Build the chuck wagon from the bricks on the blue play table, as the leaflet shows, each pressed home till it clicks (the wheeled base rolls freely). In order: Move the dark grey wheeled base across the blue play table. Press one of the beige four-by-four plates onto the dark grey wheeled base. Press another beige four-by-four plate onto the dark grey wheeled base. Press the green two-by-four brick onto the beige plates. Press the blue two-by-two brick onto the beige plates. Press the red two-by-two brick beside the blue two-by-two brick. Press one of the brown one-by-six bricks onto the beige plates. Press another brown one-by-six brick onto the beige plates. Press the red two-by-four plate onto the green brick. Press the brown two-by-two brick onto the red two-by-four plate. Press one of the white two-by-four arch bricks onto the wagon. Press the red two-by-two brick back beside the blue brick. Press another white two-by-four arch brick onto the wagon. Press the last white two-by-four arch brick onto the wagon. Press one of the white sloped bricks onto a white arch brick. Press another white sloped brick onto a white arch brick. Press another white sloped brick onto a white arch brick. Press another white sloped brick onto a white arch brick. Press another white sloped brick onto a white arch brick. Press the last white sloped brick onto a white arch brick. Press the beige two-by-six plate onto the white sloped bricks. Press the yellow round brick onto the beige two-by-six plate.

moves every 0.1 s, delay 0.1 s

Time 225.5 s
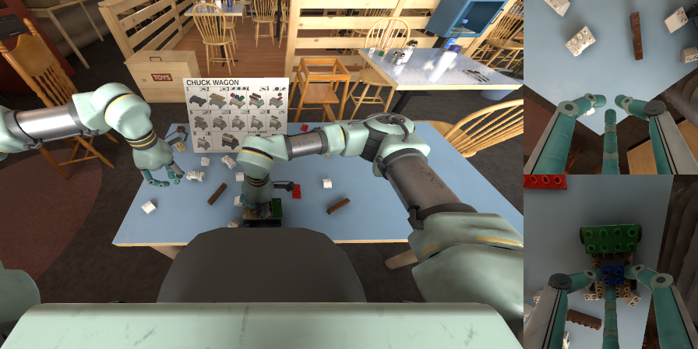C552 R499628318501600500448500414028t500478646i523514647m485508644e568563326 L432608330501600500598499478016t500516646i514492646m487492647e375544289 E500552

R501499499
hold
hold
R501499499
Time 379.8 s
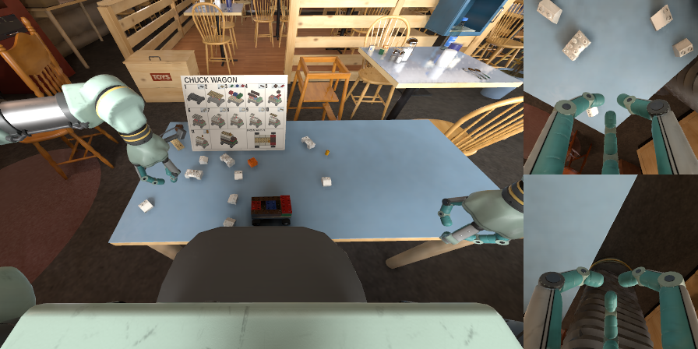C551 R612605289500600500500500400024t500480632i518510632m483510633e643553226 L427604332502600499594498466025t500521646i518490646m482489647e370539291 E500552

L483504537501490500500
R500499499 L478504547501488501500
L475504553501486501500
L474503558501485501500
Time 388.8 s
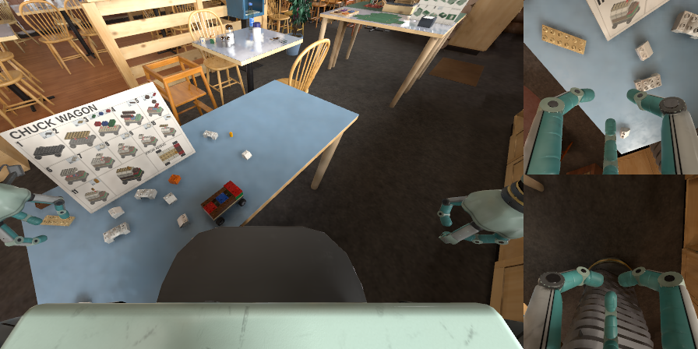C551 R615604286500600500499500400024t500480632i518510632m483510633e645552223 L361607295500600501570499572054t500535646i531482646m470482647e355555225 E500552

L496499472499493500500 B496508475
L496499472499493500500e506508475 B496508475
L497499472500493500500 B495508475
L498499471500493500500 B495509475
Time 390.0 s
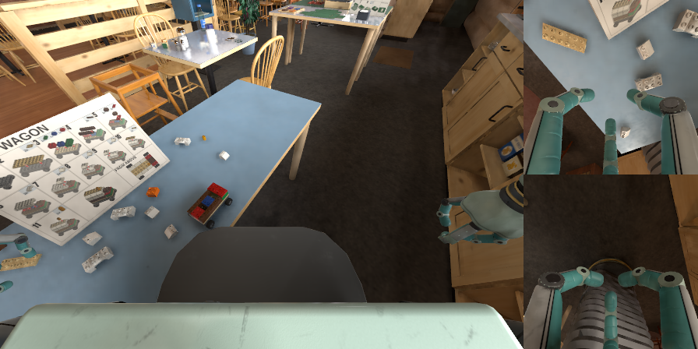C552 R618603286500600500500500400024t500480632i518510632m483510633e648550224 L361606268500600501552499586054t500535646i531482646m470482647e365560199 E500552

L502499477500495500500 B496506481
L502499478500495500500e510504482 B496506482
L502499480500495500500 B497506483
L502499481500495500500 B497505484
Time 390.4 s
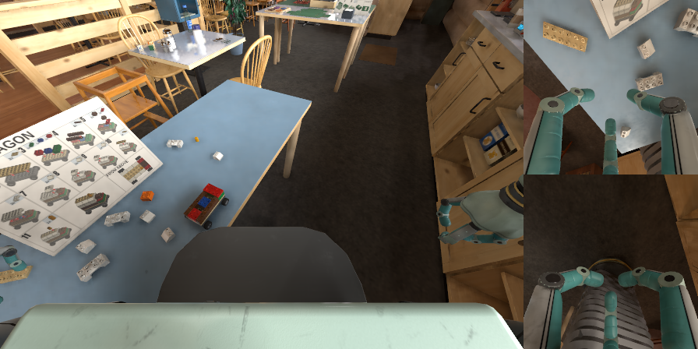C551 R617603293500600500500500400024t500480632i518510632m483510633e647550231 L361606267499600501546499589054t500535646i531482646m470482647e368560198 E500552

L502499483500496499500 B497505485
L502498484500496500500 B498504487
L502499486500497500500 B498504489
L502499488499497500500 B498503490
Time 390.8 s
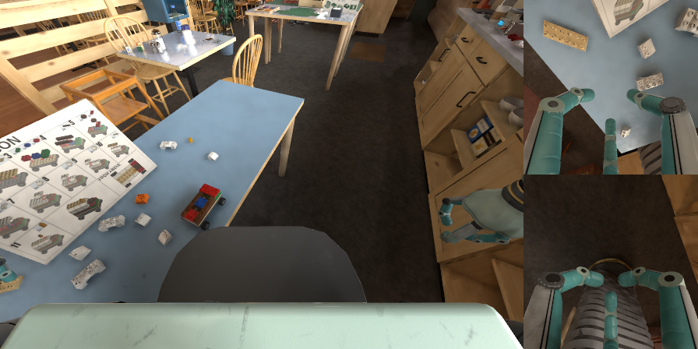C552 R614605287500600500499500400024t500480632i518510632m483510633e643553224 L358608258500600501543499590054t500535646i531482646m470482647e367563190 E500552

L502499490 B498503491
L502499490500498500500 B499502493
L501499492500498500500 B499502495
B499501496
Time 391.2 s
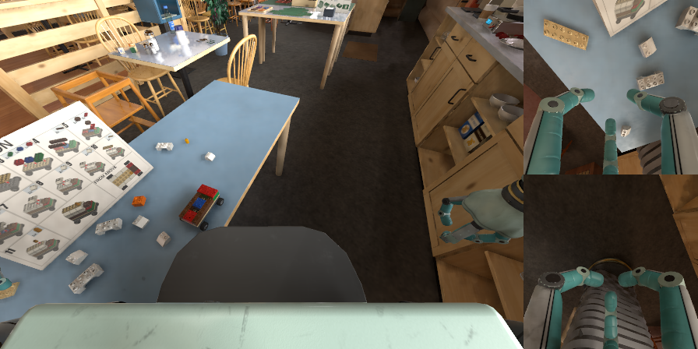C552 R614605287500600500499500400024t500480632i518510632m483510633e644553224 L359608255500600500540500591054t500535646i531483646m470482647e369562187 E500552

L500499497
hold
hold
hold
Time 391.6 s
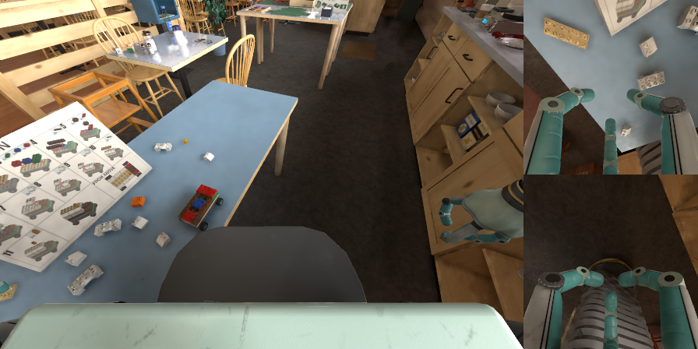C552 R614605287500600500499500400024t500480632i518510632m483510633e644553225 L359608253500600500539500592054t500535646i531482646m470482647e370562185 E500552

L493500499
L485501499
L474502499
L464503498e496496505
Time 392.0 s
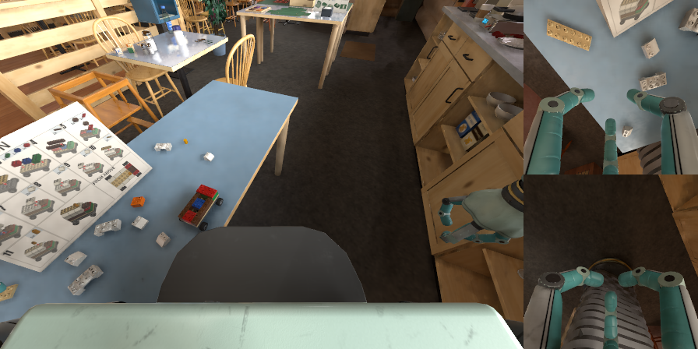C552 R614605287500600500499500400024t500480632i518510632m483510633e644553225 L356608253500600500539500592054t500535646i531482646m470482647e369562185 E500552

L453504497
L446504496
L441505497e489495515
Re500501500 L440505499
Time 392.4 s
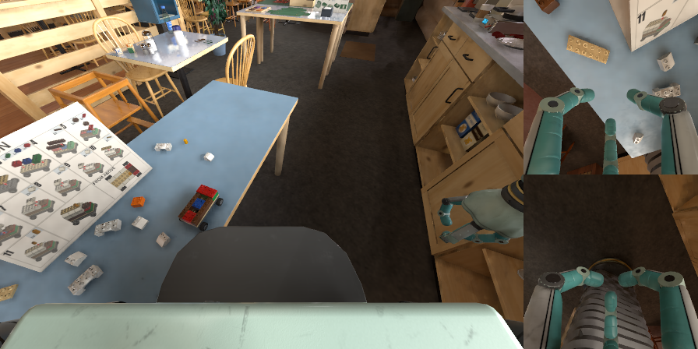C552 R614605287500600500499500400024t500480632i518510632m483510633e644553225 L342610252500600500539500592054t500535646i531483646m470482647e368560187 E500552

L440507502e485498526
L440508505500501501500
L441512510
L442514514e481500543
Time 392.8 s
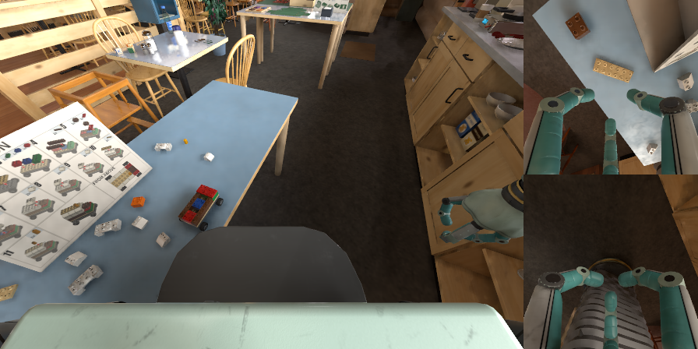C552 R614605288500600500499500400024t500480632i518510632m483510633e644553225 L323612254501600500539499592054t500535646i531482646m470482647e363559195 E500552

L445515520
L448515525
L453516527
L458515527
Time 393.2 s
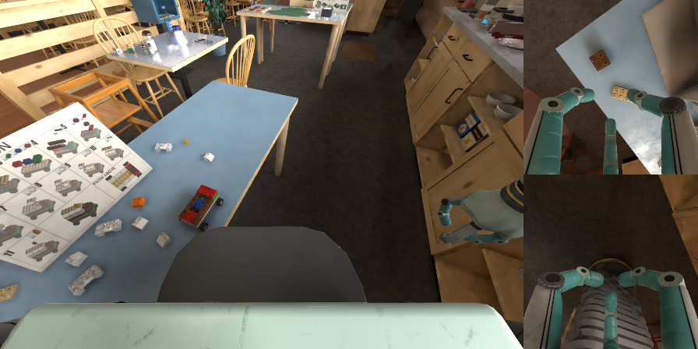C552 R614605287500600500499500400024t500480632i518510632m483510633e644553225 L306618260501600500540500592054t500535646i531482646m470482647e357559210 E500552

L466512522500500501500
L474508517
L484503510
L491500505
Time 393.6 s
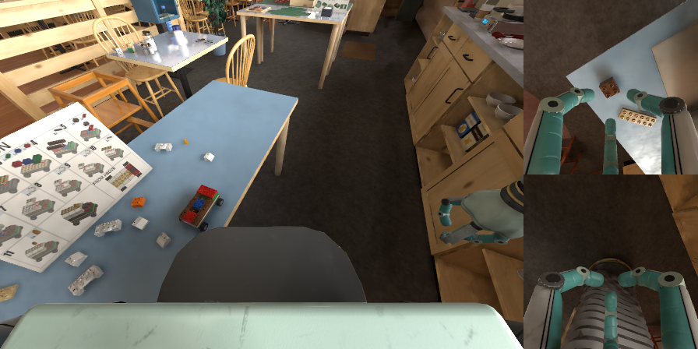C552 R618604287500600500500500400024t500480632i518510632m483510633e649552224 L300621263501600500539500592054t500535646i531482646m470482647e358556224 E500552

hold
hold
hold
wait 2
L501499499
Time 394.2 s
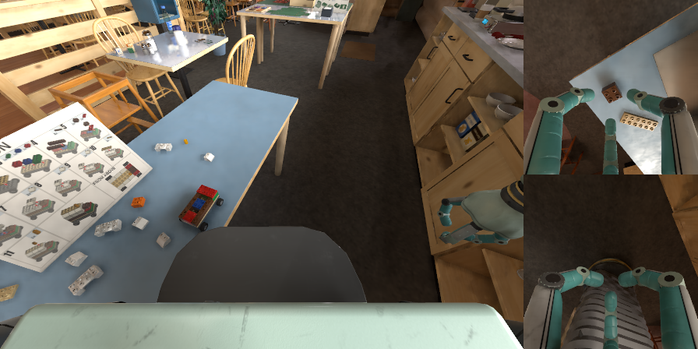C552 R614605287500600500499500400024t500480632i518510632m483510633e644553224 L294622268500600500540500592054t500535646i531482646m470482647e353556232 E500552

L502502499
L503508499
L504514499e501507497
L505518500
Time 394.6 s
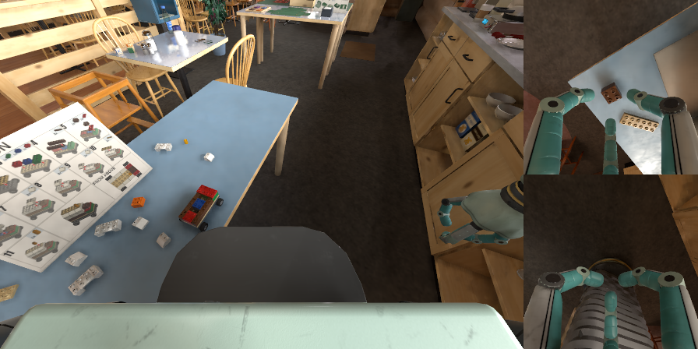C552 R614605287500600500499500400024t500480632i518510632m483510633e644553224 L294624268500600500540500592054t500535646i531482646m470482647e353556231 E500552

L505519500
L505519501
L505519501501501500500
L505519501
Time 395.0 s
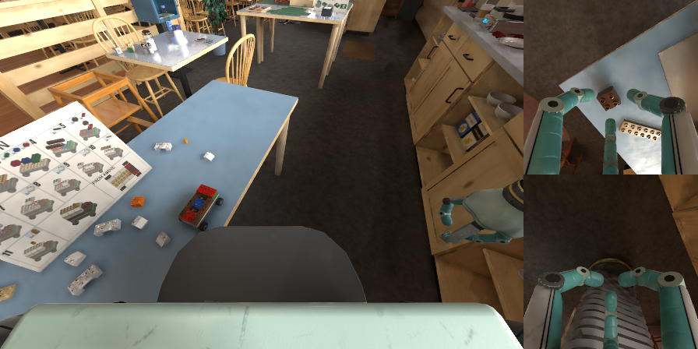C552 R614604287500600500499500400024t500480632i518510632m483510633e644552224 L296629268500600500540500592054t500535646i531482646m470482647e354557231 E500552

L504515500
L503509500
hold
hold
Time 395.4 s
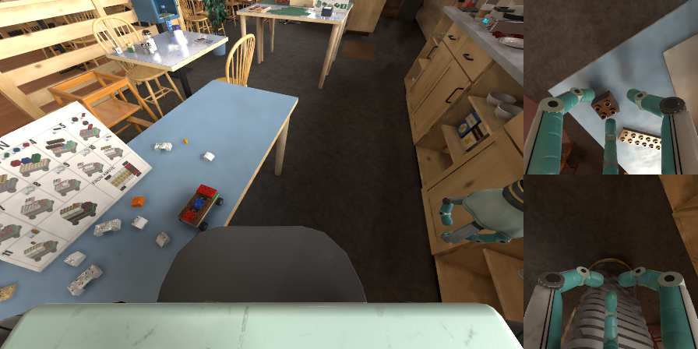C552 R614604287500600500499500400024t500480632i518510632m483510633e644552224 L297634269500600501541499591054t500535646i531483646m470482647e354558231 E500552

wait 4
L501498499
hold
hold
hold
L501497499
hold
L500497499
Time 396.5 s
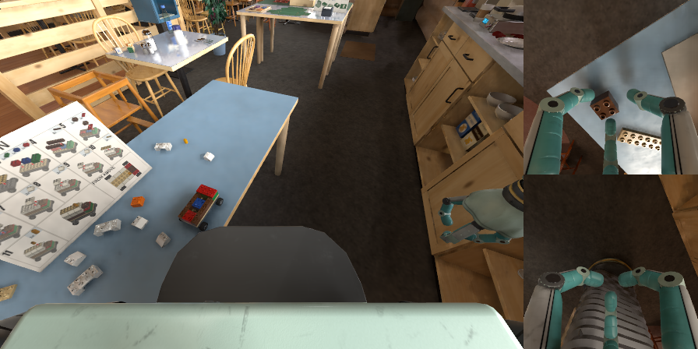C552 R614604287500600500499500400024t500480632i518510632m483510633e644552224 L297634269500600501541499591054t500535646i531483646m470482647e354558231 E500552

hold
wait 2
Lt500496500i497502500m504503499
Lt500488500i490506500m511507500
Lt500488500i490506500
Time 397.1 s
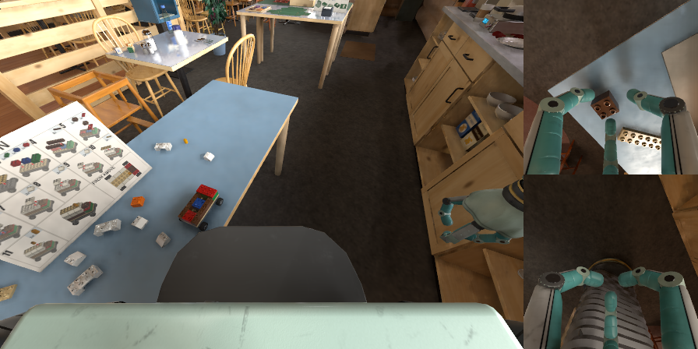C552 R614604287500600500499500400024t500480632i518510632m483510633e644552224 L297634269500600501541499591053t500534646i530483646m470483647e354558231 E500552

Lt500488500i490506500m511506500
Lt500499499i498501499m503501498
Lt500499498i494502497m506503496
Lt500500498
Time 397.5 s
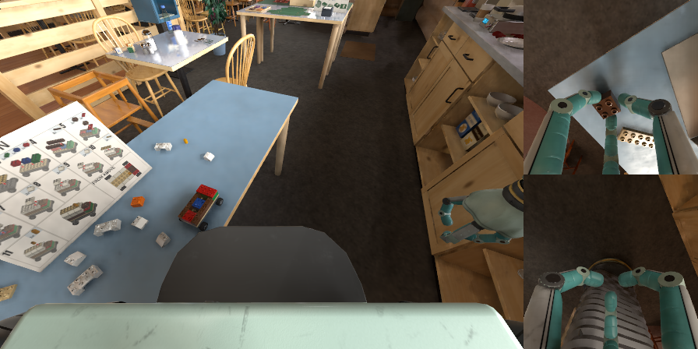C552 R614604287500600500499500400024t500480632i518510632m483510633e644553224 L297634269500600501541499591031t500521646i523488647m478489648e354558231 E500552

Li494502497
Lt500499500m506501498
hold
hold
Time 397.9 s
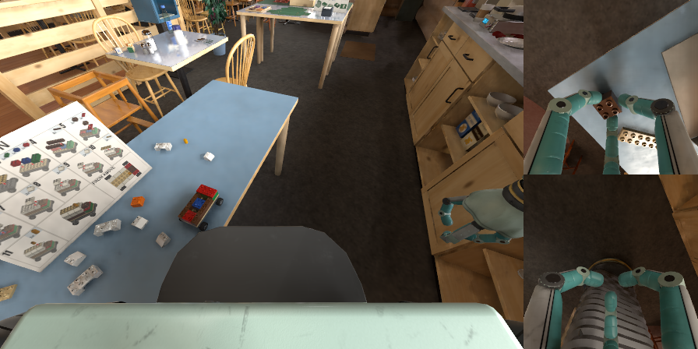C552 R614604287500600500499500400024t500480632i518510632m483510633e644552224 L297634269500600501541499591030t500521644i522489646m479490646e354558231 E500552

hold
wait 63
L500491498
L500482496
L501471493
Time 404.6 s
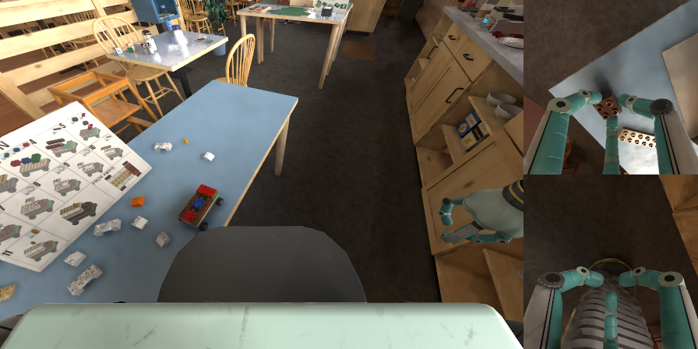C552 R614604287500600500499500400024t500480632i518510632m483510633e644552224 L297633269500600501541499591030t500520645i522490645m479490646e354558231 E500552

L504463489
L514462483e505499465
L526463477
L536468471500499500500
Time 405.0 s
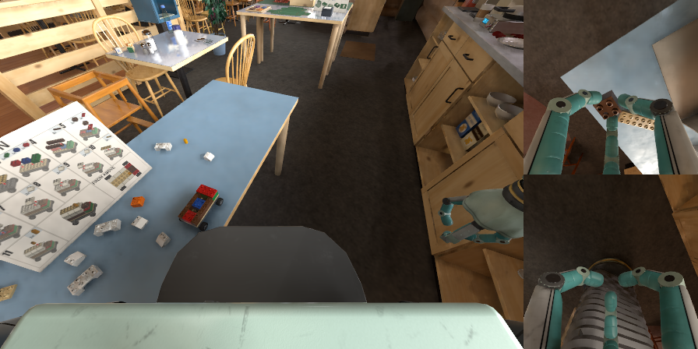C552 R618604287500600500500500400024t500480632i518510632m483510633e648552225 L303622262500600501540499592030t500520645i522490645m479490646e359556221 E500552

L543472469
L548477471e519501444
L553481476
L557484483
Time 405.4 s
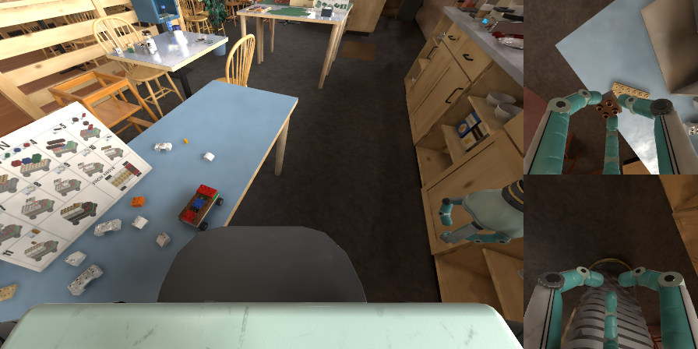C552 R614604287500600500499500400024t500480632i518510632m483510633e644553225 L312615256500600501540499592030t500520645i522490645m479490646e358557206 E500552

L559487489e518503462
Re500503500 L561488494
L563489497e515505474
L563489501
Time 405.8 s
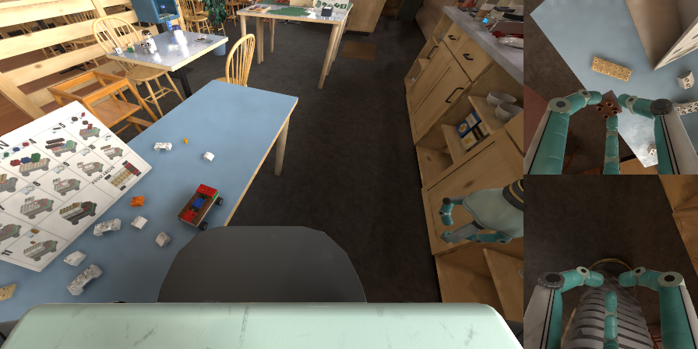C552 R614604287500600500499500400024t500480632i518510632m483510633e644552225 L330611253499600501540499592030t500520645i522490645m479490646e364558193 E500552

L562491504
L558492505e507506491
L553493505
L544494503
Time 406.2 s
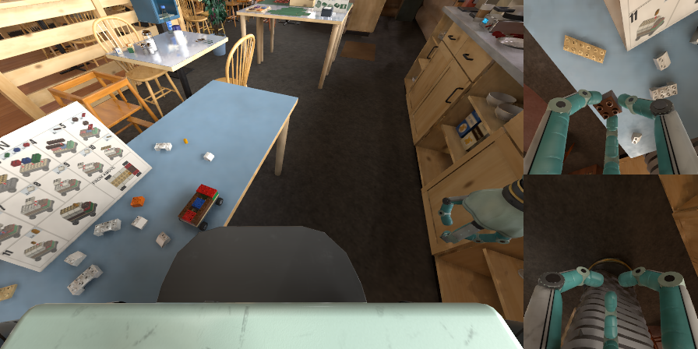C552 R614604287500600500499500400024t500480632i518510632m483510633e644552225 L348608254499600501540499592030t500520645i522490645m479490646e368559187 E500552

L534496501
L521497500
hold
L505499499
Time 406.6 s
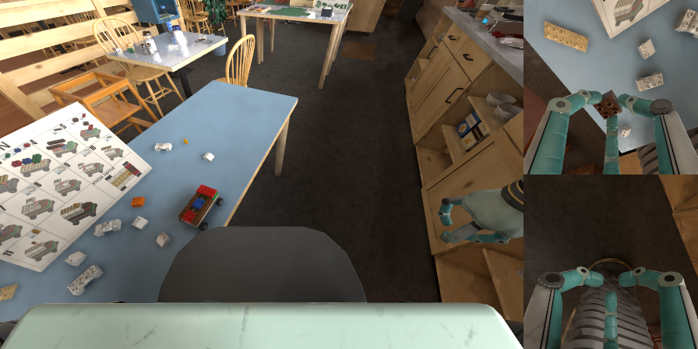C552 R614605287500600500499500400024t500480632i518510632m483510633e644552225 L359607254500600501540499592030t500520645i522490645m479490646e369561186 E500552

hold
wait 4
L499500500
hold
hold
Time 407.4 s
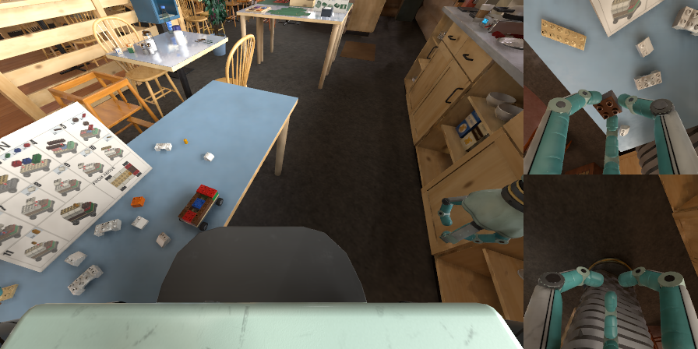C552 R614605287500600500499500400024t500480632i518510632m483510633e644552225 L360607254500600501540499592030t500520645i522490645m479490646e369561186 E500552

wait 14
L500499500
L500499501 B500499502
L499499503 B501499504
L499499505500501500500 B501498506
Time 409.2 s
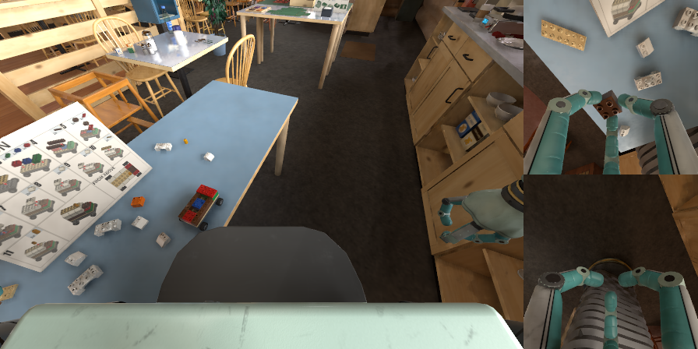C552 R614605288500600500499500400024t500480632i518510632m483510633e644552225 L359608254500600501540499592030t500520645i522490645m479490646e369561186 E500552

L499499507500502500500e495502508 B501498507
L499499508 B502497509
L499499509500503500500 B502497510
L499499511 B502496512
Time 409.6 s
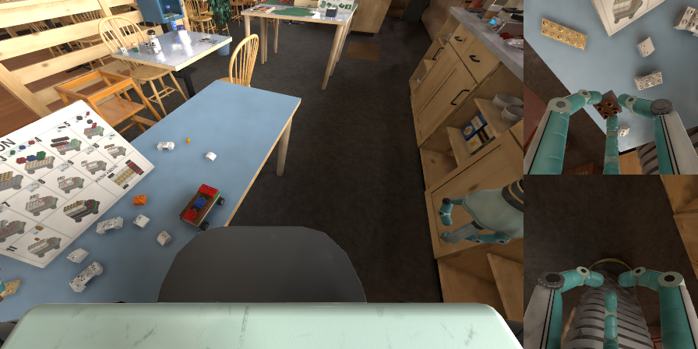C552 R613604288500600500500500400024t500480632i518510632m483510633e644553225 L359607256500600501541499591030t500520645i522490645m479490646e368561187 E500552

L499499513500504500500 B502496513
L498499513500504500500 B503496514
L498499515500504500500 B503496516
L498499517500504500500 B503495517
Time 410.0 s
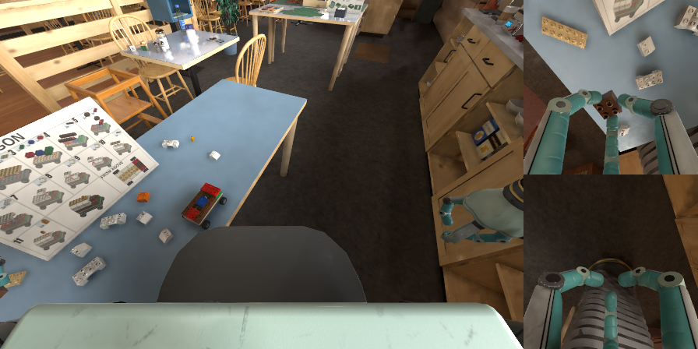C552 R613604288500600500500500400024t500480632i518510632m483510633e644552226 L359607260500600501544499590030t500520645i522490645m479490646e366560191 E500552

L499499518500504500500 B504494518
L499499519500505501500e491500519 B504494519
Re500500500 L500499520500505501500 B504494520
L499499521500506500500 B504493521
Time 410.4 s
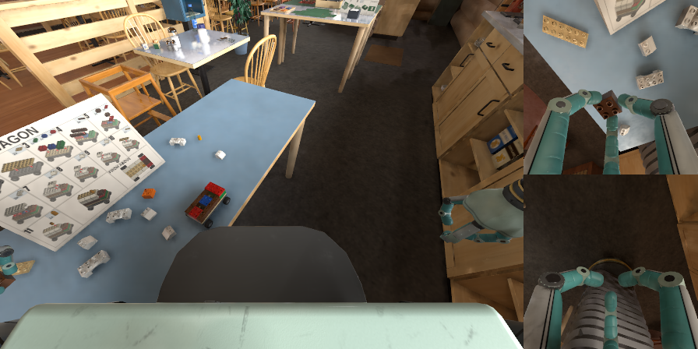C551 R617601295500600500502500400024t500480632i518510632m483510633e648549233 L362604268500600500546500589030t500520645i522490645m479490646e367556199 E500552

L499499522500506500500 B504493522
L500498523500506500500 B504493523
L501498524500506500500 B505493523
L501499524500506500500 B505493524
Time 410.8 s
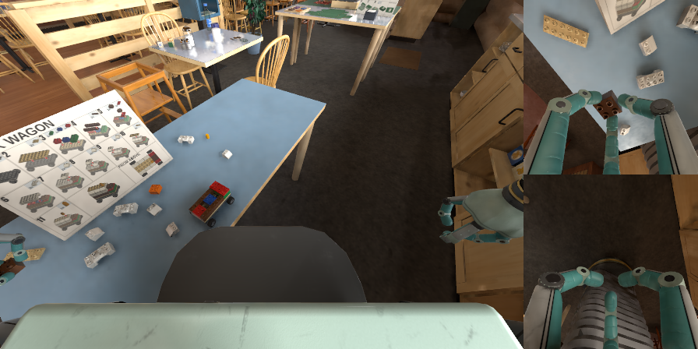C552 R617602289500600500501500400024t500480632i518510632m483510633e649550227 L362605269500600500552500585030t500520645i522490645m479490646e365557200 E500552

L501499525501506500500 B505493525
L501499525501506500500 B504492525
L502499525501507500500 B505492525
L503499525500507500500 B505492525
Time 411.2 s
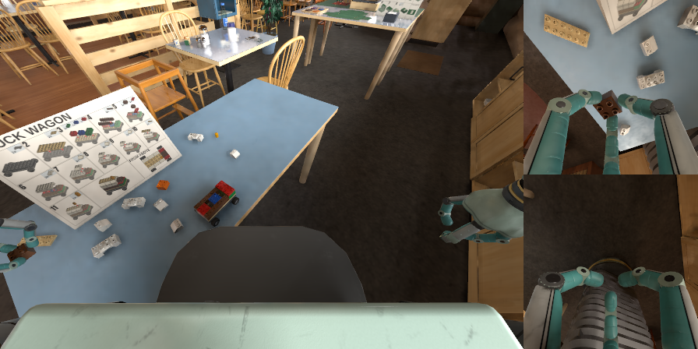C551 R613605288500600500501500400024t500480632i518510632m483510633e645553226 L358608277500600500558500582030t500520645i522490645m479490646e358558208 E500552

L503499525500507500500 B505493525
L504499526500507500500 B505493525
L504499525501507500500 B505492526
L505499525500507500500 B505492525
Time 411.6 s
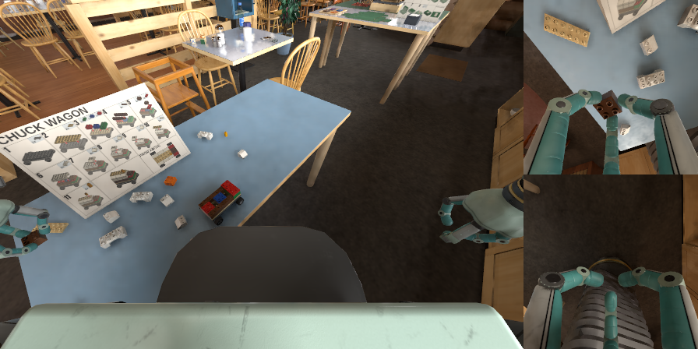C552 R611607288500600500502500400024t500480632i518510632m483510633e643555226 L357610284500600500563500577030t500520645i522490645m479490646e354558214 E500552

L506498525500506500500 B504493525
L506498525500506500500 B504493524
L505499524501506500500 B504493524
L505499522501506500500 B505493523
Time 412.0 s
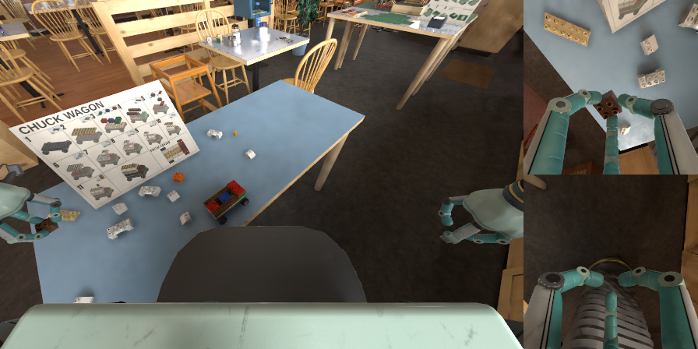C551 R614603289500600500501500400024t500480632i518510632m483510633e645551227 L361606294500600500569500572030t500520645i522490645m479490646e355553225 E500552

L506499522500506500500 B505493522
L506499521500506500500 B504493521
L507499520500506500500 B504494520
L507498519501505500500 B504494520
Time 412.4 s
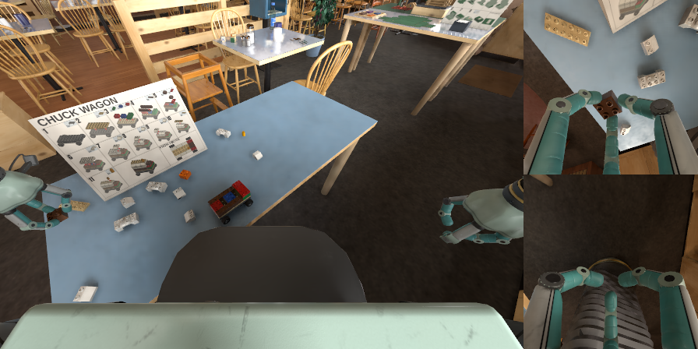C552 R614609286500600500501500400024t500480632i518510632m483510633e644557223 L362612300500600500574500567030t500520645i522490645m479490646e354557230 E500552

L506499518501505500500 B503494519
L506499517500505500500 B503495517
L506498515500505500500 B503495516
L505499515500504500500 B503495515
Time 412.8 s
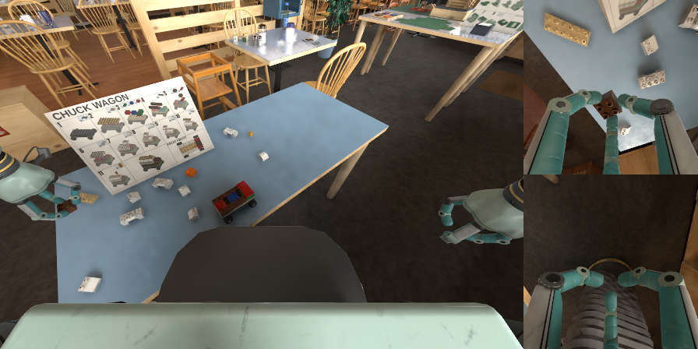C552 R614604291500600500501500400024t500480632i518510632m483510633e646552228 L365607310500600500578499563030t500520645i522490645m479490646e355551240 E500552

L505499514500504500500 B503496514
L505499512 B502497512
L504499510500503500500 B502497511
L504498508 B502497509
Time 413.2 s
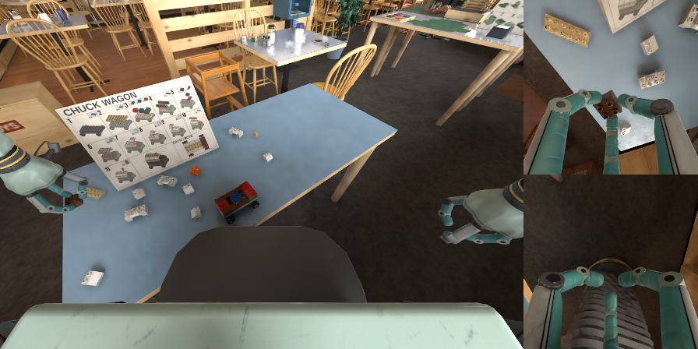C552 R614604291500600500501500400024t500480632i518510632m483510633e645552228 L367607315500600500580500559030t500520645i522490645m479490646e355550245 E500552

L504498507501502500500 B502497507
L504498506501502500500 B501498506
L503499504 B501499505
L501499502500501500500
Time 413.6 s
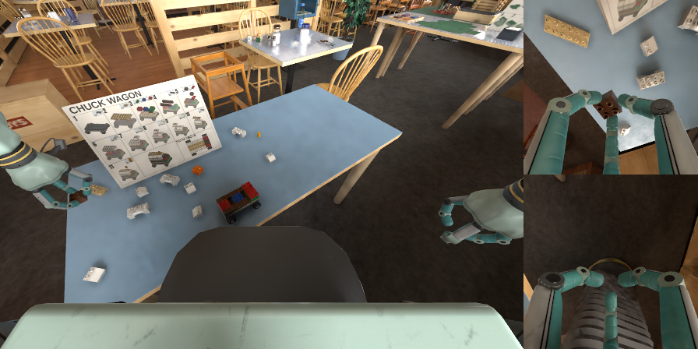C552 R616605288500600500500500400024t500480632i518510632m483510633e646553225 L370608316500600500582500557030t500520645i522490645m479490646e356551247 E500552

L501499502500501500500 B500499501
L505499505500502500500 B500499501
L506498506 B500499502
L506498507500502500500e502495510 B500499504
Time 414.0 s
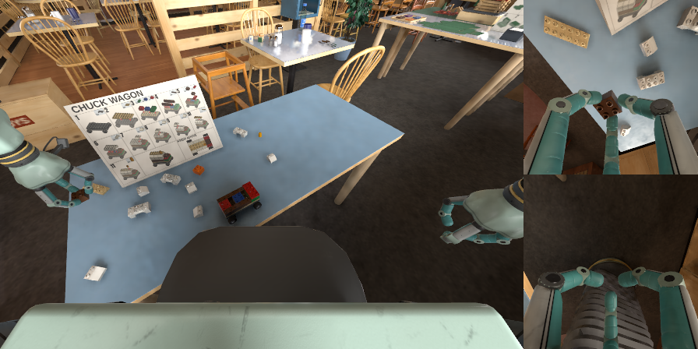C552 R616605287500600500500500400024t500480632i518510632m483510633e647553224 L371608317500600500583499556030t500520645i522490645m479490646e357550248 E500552

L504499506500502500500 B501499505
L503499506500502500500 B501498507
L504500507500502500500 B501497508
L505499509500503500500 B501497510
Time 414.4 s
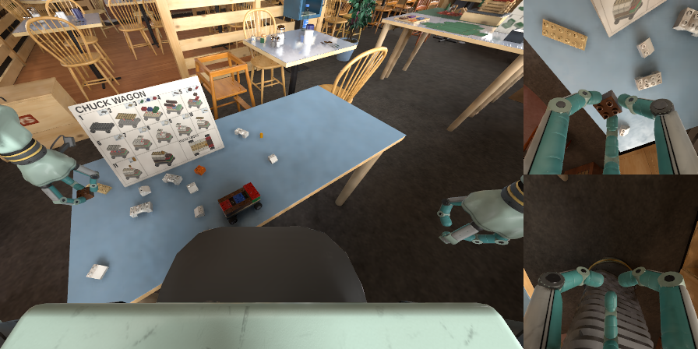C552 R616605288500600500500500400024t500480632i518510632m483510633e646553225 L372608320500600500584499554030t500520645i522490645m479490646e357550251 E500552

L506498510500503500500 B502497511
L506498512500503500500 B502496513
L507499513500504500500 B502495515
L508499515500504500500 B502495516
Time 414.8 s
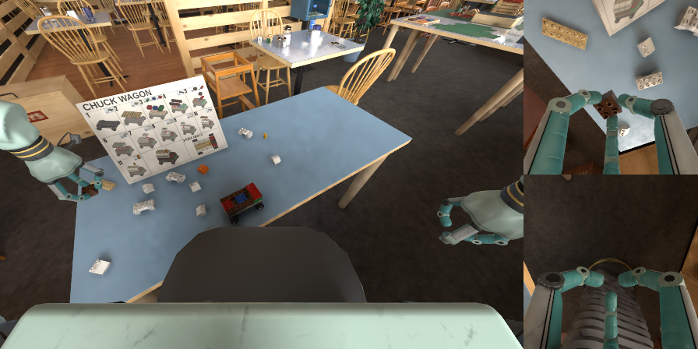C552 R616606288500600500500500400024t500480632i518510632m483510633e647553225 L373609323500600500586500552030t500520645i522490645m479490646e358550254 E500552

L509499515500505500500 B502495517
L510499517501505500500e506494520 B502494518
Re500503502 L510499518501505500500 B503494519
L512498519501505500500 B503494520
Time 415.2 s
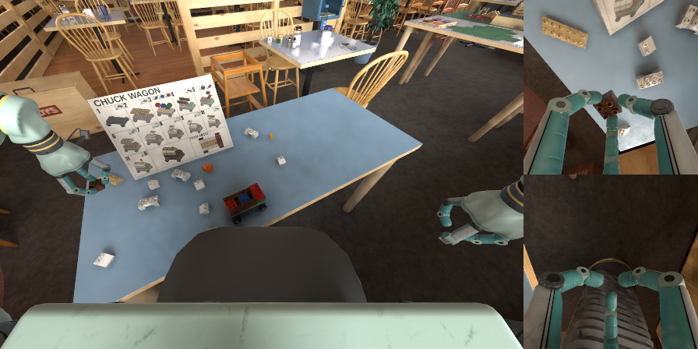C551 R615605287500600500501500400024t500480632i518510632m483510633e646552224 L375608325501600500588500548030t500520645i522490645m479490646e359548257 E500552

L512498520500506500500e508495523 B503494521
L513498520500506500500 B503493522
L514498521500506500500 B503493523
L515499521500506500500 B503492524
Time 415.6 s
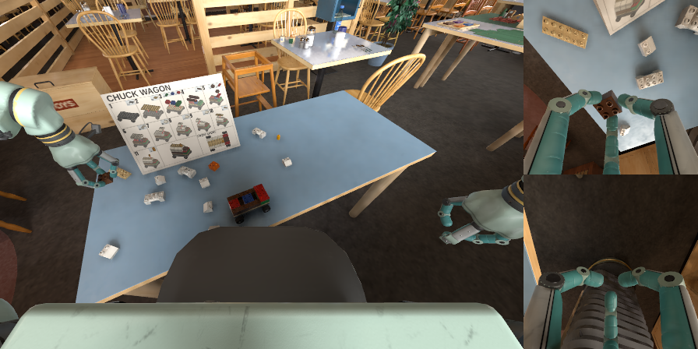C551 R615604287500600500501500400024t500480632i518510632m483510633e647552224 L379608331501600500590499543030t500520645i522490645m479490646e361546263 E500552

L516499522500507500500 B504492524
L516498522500507500500 B504492524
L517498523501507500500 B504493525
L517499522501507500500 B503492526
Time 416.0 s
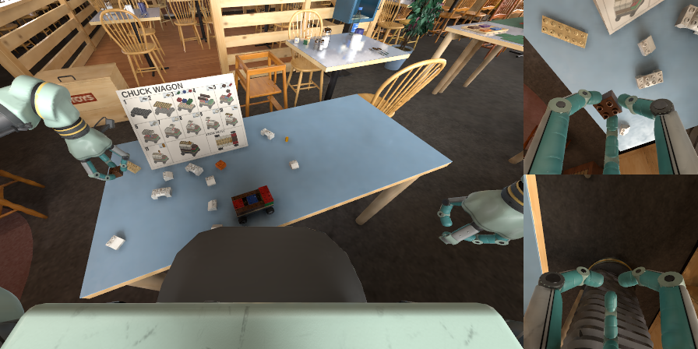C552 R615605287500600500502500400024t500480632i518510632m483510633e647552225 L383608337501600500593500537030t500520645i522490645m479490646e364545270 E500552

L518499521501507500500 B503492525
L518499521500507500500 B503492525
L519498521500507500500 B504493525
L519499521500507500500 B504492525
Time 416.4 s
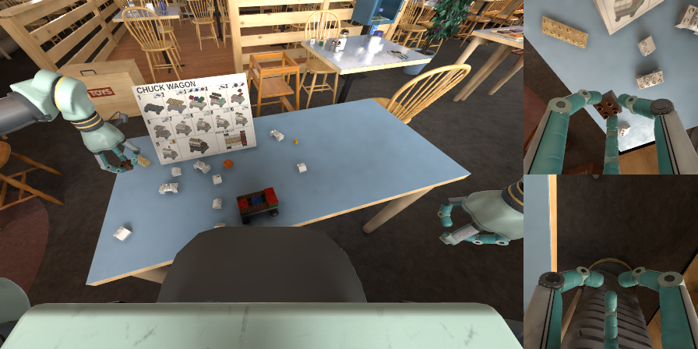C552 R615603288500600500501500400024t500480632i518510632m483510633e646551225 L388606345500600500596499529030t500520645i522490645m479490646e367543278 E500552

L519499521500506500500 B504492525
L520499519500506500500 B503492525
L520498518501506500500 B503493524
L519499517501507500500 B503493523
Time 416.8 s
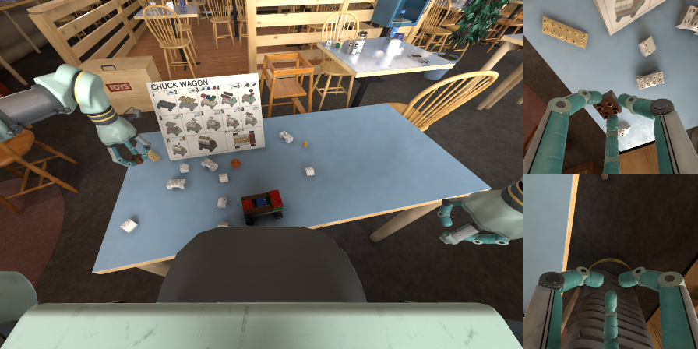C552 R615604290500600500502500400024t500480632i518510632m483510633e646552227 L394607353500600500597500523030t500520645i522490645m479490646e372544286 E500552

L518499517501506500500 B503493522
L518499516500506500500 B503493522
L519499515500506500500 B503494521
L518499514500506500500 B503494520
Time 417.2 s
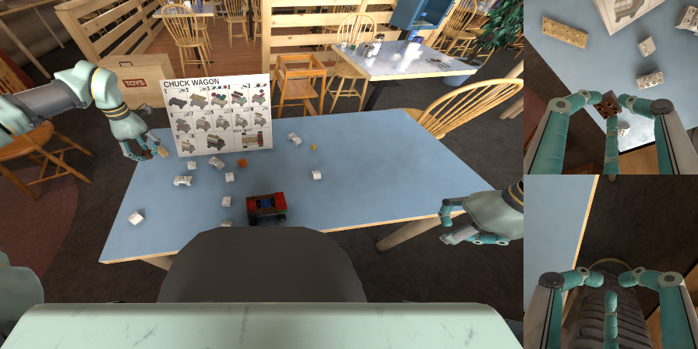C552 R615604289500600500502500400024t500480632i518510632m483510633e646552227 L400607359500600500599500516030t500520645i522490645m479490646e376544293 E500552

L516499513500505500500 B503494519
L516499512500505500500 B503494518
L515498511500505500500 B502495516
L514499510500504500500 B502495515
